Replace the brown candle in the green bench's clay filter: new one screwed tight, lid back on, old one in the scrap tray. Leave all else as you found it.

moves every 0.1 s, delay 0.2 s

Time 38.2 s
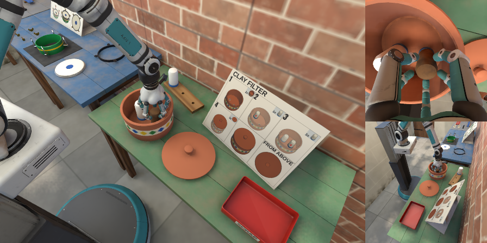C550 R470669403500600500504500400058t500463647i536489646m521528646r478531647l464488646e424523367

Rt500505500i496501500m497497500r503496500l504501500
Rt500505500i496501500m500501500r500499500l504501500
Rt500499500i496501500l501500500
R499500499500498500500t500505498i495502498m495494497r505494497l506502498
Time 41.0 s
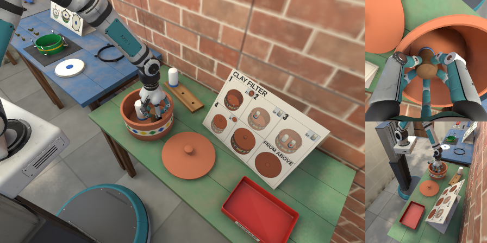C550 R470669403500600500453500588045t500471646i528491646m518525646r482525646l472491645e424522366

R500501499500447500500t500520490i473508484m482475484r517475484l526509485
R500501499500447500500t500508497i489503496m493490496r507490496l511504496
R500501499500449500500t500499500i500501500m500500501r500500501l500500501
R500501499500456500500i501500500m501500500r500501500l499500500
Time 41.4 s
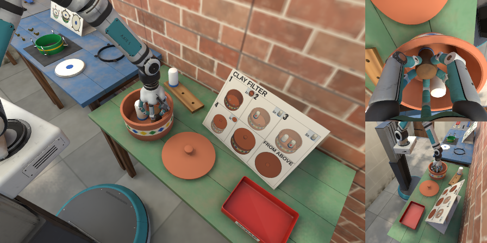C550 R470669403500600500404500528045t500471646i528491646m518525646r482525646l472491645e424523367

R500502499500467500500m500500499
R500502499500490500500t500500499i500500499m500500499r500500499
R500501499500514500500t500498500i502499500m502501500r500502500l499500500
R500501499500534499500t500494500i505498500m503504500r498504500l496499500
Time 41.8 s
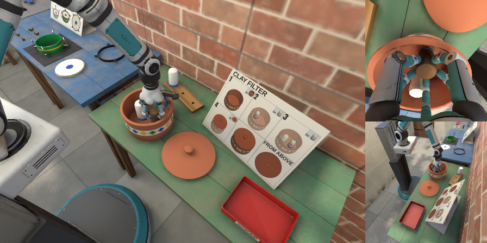C550 R470669403500600500407499464049t500469646i530491646m519527646r480527647l469490646e424523367

R499500499500547499500t500493500i506498500m503505500r497504500l494498500
R499499499500551500500t500496500i504499500m502503500l495497500
R500499500500552500500m500501500r499500500l498499500
R500499500500552500500
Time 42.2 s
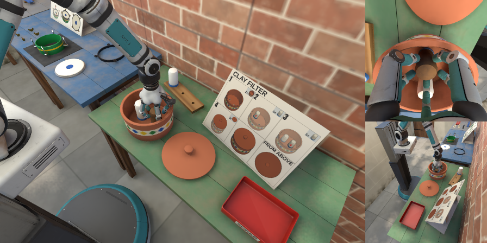C550 R470669403500600500400500507058t500464646i534489646m522530646r479530646l466490646e424523367

R500499500500552500500
R500499499500552500500
R499500499500552500500
R499500499500552500500i500499501
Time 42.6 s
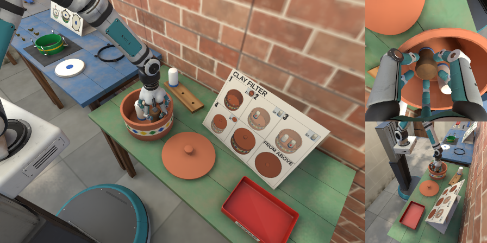C550 R470669403500600500434500575060t500462646i536489646m522531646r478531646l464488646e425523367

R499499499500552500500
R500499499500552500500l499498501
R500500499500553500500
R501500498500553500500l497497502
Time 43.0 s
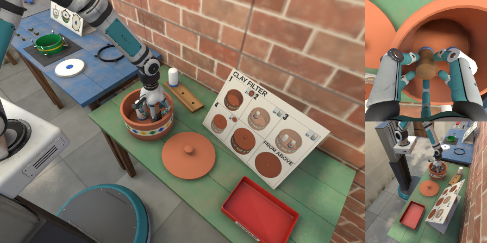C550 R470669403500600500507500600060t500462646i536488647m522531646r478531646l466491645e424523367

R501500498500552500500l496497501
R501500498500552500500l497497501
R500499499500552500500l499499500
R499500499500552500500l500501500
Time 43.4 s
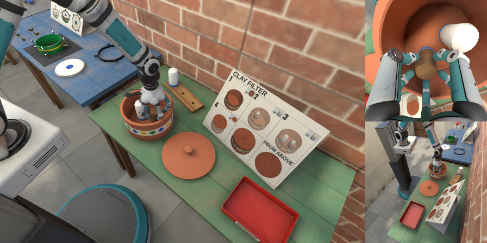C550 R470669403500600499576500565059t500462646i536488647m522531646r478531646l465488647e424523367

R500500499501552500500r496502501l501501500
R501500499501552500500r495503502
R501500498500552500500
R500500498500553500500r495503502
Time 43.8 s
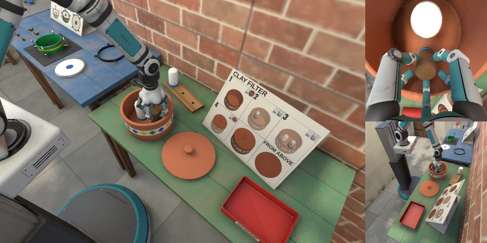C550 R470669403500600500600500492057t500462646i536488647m522531646r481528646l464488647e424523367

R500499499500553500500r497503501
R499499500500552500500r500500499
R500500499501552500500r502499499
R500500498501552500500t500499501i499501500m501504502r502498499l501501500
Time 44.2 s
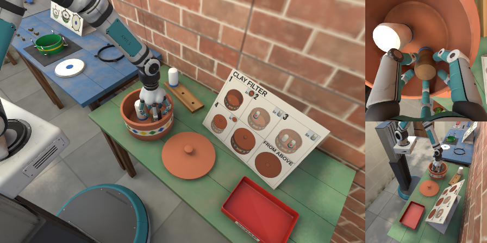C550 R470669403500600499564499423058t500462646i536488647m522527646r476531648l464488647e425523367

R500500498500546500500t500502501i496502500r504496500l504502500
R500500498500536500500t500504500i495502500m501503501r504496500l506502500
R500499499500522500500t500505500i495502500r504496500l506502500
R500499499500509500500t500505500i494502500r503495500l506502500
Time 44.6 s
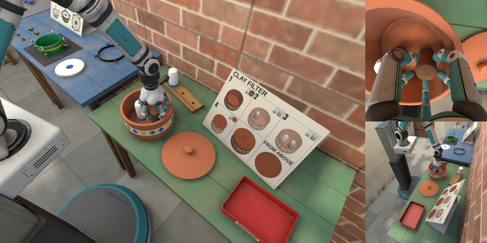C550 R470670403500600499494500400057t500462647i535489647m521528646r478529647l465489647e425523367

Rt500505500i494502500r500499500l501500499
Rt500501500i498501499m499499500r501497499l504501499
Rt500511495i484505492m490486494r510484492l519505491
R499499499500493500500t500520490i472509484m482475486r519473483l532509483
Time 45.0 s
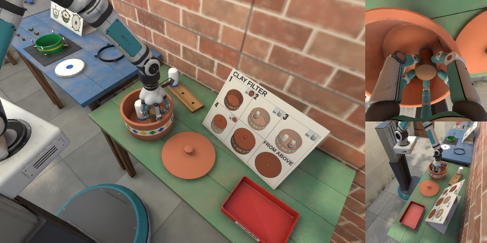C550 R470669403500600499474499403052t500468647i530490648m522530647r481527648l468491648e425523367

R499499499500481500500t500526486i465511477m480472481r522468476l538511476
R499499499501468500500m481475482
R499498499501456500500
R499498499500450500500t500524487
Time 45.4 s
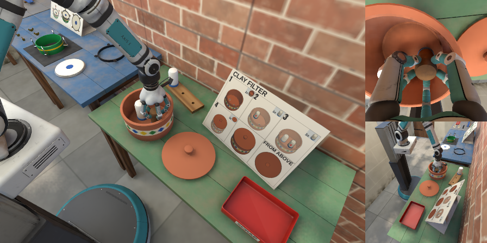C550 R470670403500600499487499401046t500469646i529491646m518524645r483526647l470491647e425523367

R499498499500448500500i465510478
R499498499500448500500
R499497498500448500500
R499497498500447500500
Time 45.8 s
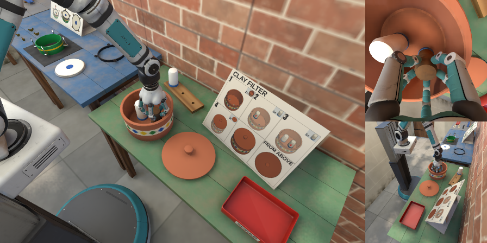C550 R470670403500600500555500417045t500470646i529491646m519524645r483526646l470491647e425523367

R499497497500447500500
R499497497500448500500
R499498497500448501500m480476483r519468478
R499498497500448501500
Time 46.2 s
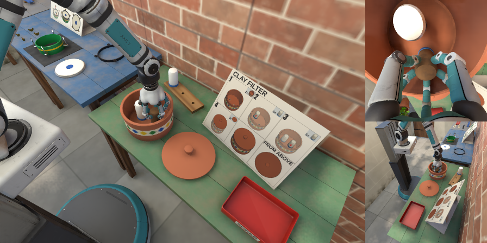C550 R470670403500600500598500481045t500470646i529491646m519524645r483526646l470491647e424523367

R500498497500448500500
R500498497500448500500
R500498497500448500500
R500498497500448500500
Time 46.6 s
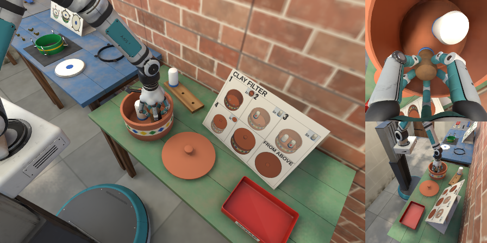C550 R470670403500600500583500556045t500470646i529491646m519524645r483526646l471491647e424523367

R501498497499448500500
R501498497499448500500
R501497497500448500500i465508478m479476482r519468478
R501497498500448500500
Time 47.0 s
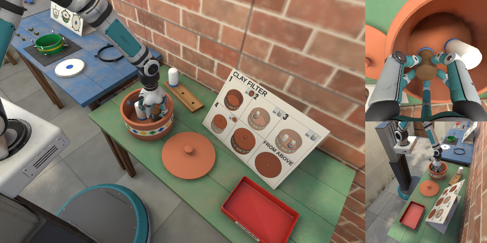C550 R470670403500600500518500598045t500470646i529492646m519525645r483526646l471491647e424523367

R502497498500448500500
R502497498500447500500
R502497499499447500500
R501499499499448500500
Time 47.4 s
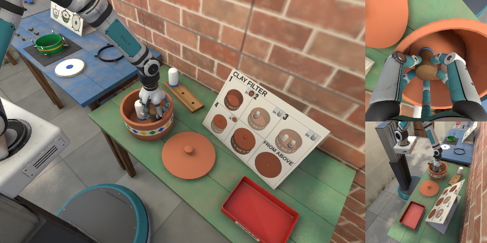C550 R470669403500600500443500582045t500470646i529492646m518525645r483526646l470491647e424523367

R500499499500448500500
R500498499500448500500m480477483r519468478l536512477
R500498499500453499500r519467477
R500498500500462499500
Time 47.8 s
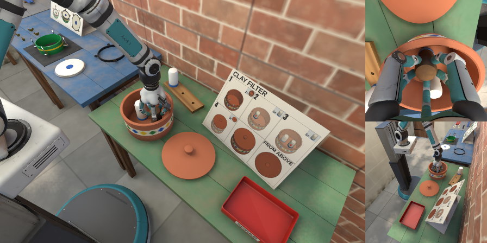C550 R470669403499600500401499517045t500470646i528491646m518525645r483526646l470491647e425523367

R500496500500475500500
R500494500500489500500
R500495499
R500497499
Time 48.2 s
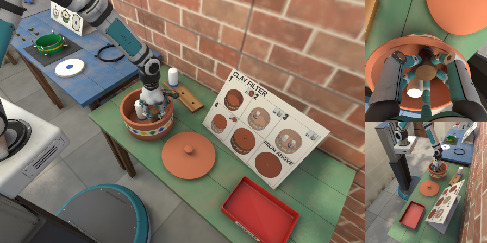C550 R470669403500600500408499460045t500470646i528491646m518525645r483526646l470491647e424523367

R500498499
hold
hold
R499490499
R499480500
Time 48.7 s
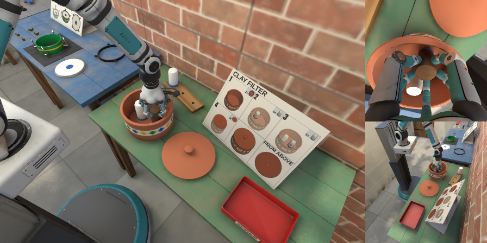C550 R471667403500600500409500459045t500470646i528491646m518525645r483526646l470491647e424522366

R498466500
R498456500
R500454500i466507479r518467477l536513477
R500457499
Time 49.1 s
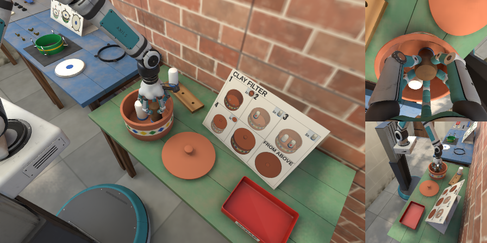C550 R470659403500600500409500459045t500470646i528491646m518525645r483526646l470491647e420518363

R500463499
R499470499
R499479499
R500485500
